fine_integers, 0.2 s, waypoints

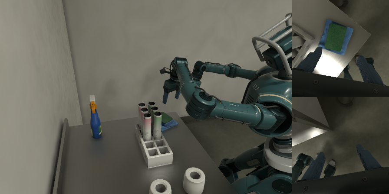R 499 -146 47, 22 16 -96, 58 -82 0, 71. L 497 169 161, 19 -7 -98, -37 -93 0, 80. Camera 131 1067 668, 45 -77 -46, -86 -50 0
49896,-14645,4719,-28881,-9209,-3977,7109,49675,16885,16126,30339,-5849,3109,7991

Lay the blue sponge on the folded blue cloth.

done
